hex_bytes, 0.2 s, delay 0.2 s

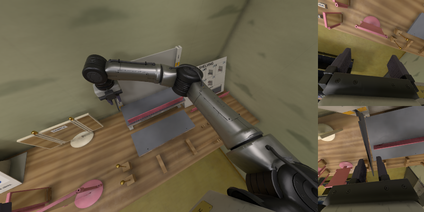R -213 414 297, 0 100 0, 89 0 45, 29. L -388 325 -108, 0 100 0, 82 0 57, 94. Head -35 58. Camera 765, 0 85 53, 100 0 0

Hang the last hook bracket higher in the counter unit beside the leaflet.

73D95180C800800800B22800800800800800800000800800
